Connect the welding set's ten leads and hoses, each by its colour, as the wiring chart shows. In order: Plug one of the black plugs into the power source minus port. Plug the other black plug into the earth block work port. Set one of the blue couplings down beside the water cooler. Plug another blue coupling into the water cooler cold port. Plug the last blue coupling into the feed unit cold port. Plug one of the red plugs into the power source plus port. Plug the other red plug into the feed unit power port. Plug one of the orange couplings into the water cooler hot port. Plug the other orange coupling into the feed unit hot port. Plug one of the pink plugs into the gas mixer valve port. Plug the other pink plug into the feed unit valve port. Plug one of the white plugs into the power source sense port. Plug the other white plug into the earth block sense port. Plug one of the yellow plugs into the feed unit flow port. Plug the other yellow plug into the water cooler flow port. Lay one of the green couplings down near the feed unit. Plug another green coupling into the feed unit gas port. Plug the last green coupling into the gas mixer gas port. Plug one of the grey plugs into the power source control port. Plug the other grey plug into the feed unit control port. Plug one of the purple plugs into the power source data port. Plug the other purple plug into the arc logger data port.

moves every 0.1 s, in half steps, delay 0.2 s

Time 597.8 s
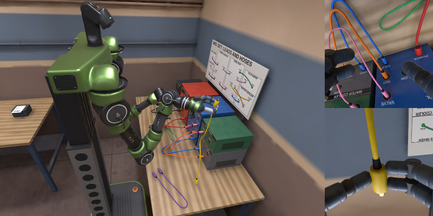C534 R571611428598507520480500598015t500484628i512516630m488516630e479682410 L523699520526596491531500595060t500539637i512462638m488462638e428688499

hold
hold
hold
hold
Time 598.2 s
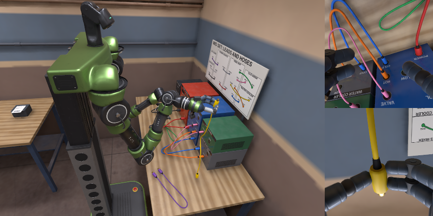C534 R571611428598507520480500598015t500484628i512516630m488516630e479682410 L523699520526596491531500595060t500539637i512462638m488462638e428688499

hold
hold
hold
hold
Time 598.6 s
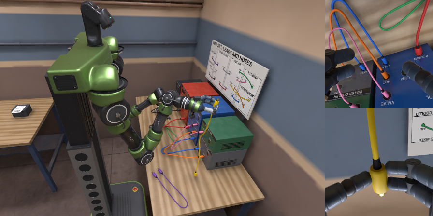C534 R571611428598507520480500598015t500484628i512516630m488516630e479682410 L523699520526596491531500595060t500539637i512462638m488462638e428688499

hold
hold
hold
hold
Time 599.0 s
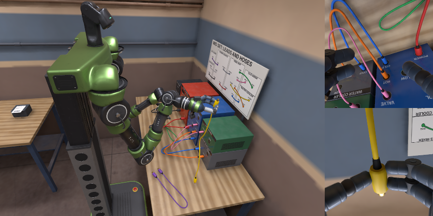C534 R571611428598507520480500598015t500484628i512516630m488516630e479682410 L523699520526596491531500595060t500539637i512462638m488462638e428688499

hold
hold
hold
hold
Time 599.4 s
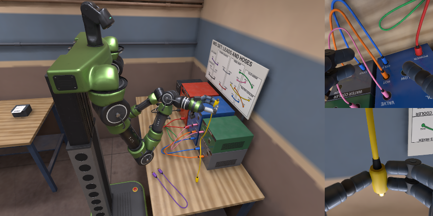C534 R571611428598507520480500598015t500484628i512516630m488516630e479682410 L523699520526596491531500595060t500539637i512462638m488462638e428688499

hold
hold
hold
hold
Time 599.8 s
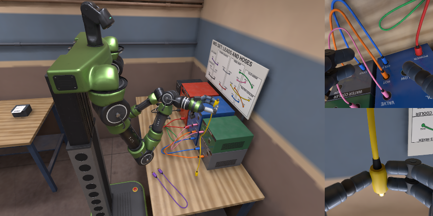C534 R571611428598507520480500598015t500484628i512516630m488516630e479682410 L523699520526596491531500595060t500539637i512462638m488462638e428688499

hold
hold
hold
hold
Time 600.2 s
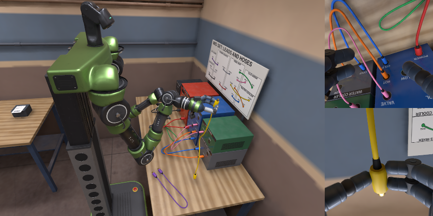C534 R571611428598507520480500598015t500484628i512516630m488516630e479682410 L523699520526596491531500595060t500539637i512462638m488462638e428688499

hold
hold
hold
hold
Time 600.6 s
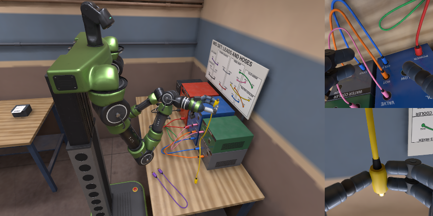C534 R571611428598507520480500598015t500484628i512516630m488516630e479682410 L523699520526596491531500595060t500539637i512462638m488462638e428688499

hold
hold
hold
hold
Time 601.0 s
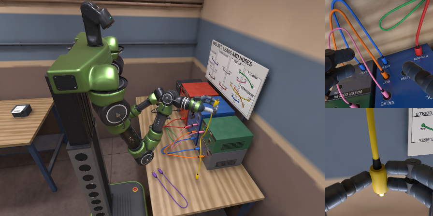C534 R571611428598507520480500598015t500484628i512516630m488516630e479682410 L523699520526596491531500595060t500539637i512462638m488462638e428688499

hold
hold
hold
R496506498498500500500
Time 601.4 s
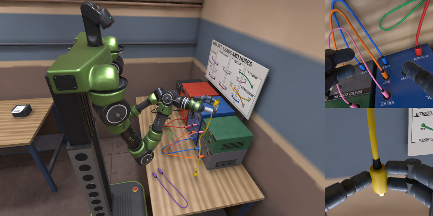C534 R571611428598507520480500598015t500484628i512516630m488516630e479682410 L523699520526596491531500595060t500539637i512462638m488462638e428688499

R494516498496498500500
R490534500494498502500
R486552501492496504500
R480570501492494508500
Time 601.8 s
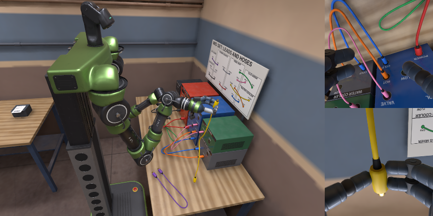C534 R571613428598507521479502598015t500484628i512516630m488516630e476683408 L523699520526596491531500595060t500539637i512462638m488462638e428688499

R474580503491492512500
R466586504491490516500
R458586506489488519500
R452586508489488521500
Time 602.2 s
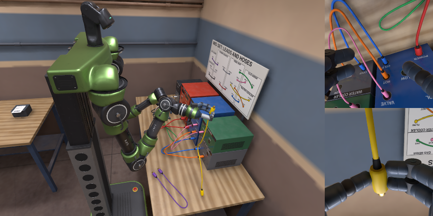C534 R568626429596514524475505597015t500484628i512516630m488516630e466686402 L523699520526596491531500595060t500539637i512462638m488462638e428688499

R448584510489488523500
R449582514489490523500
R449582516489490525500
R447580518489490525500
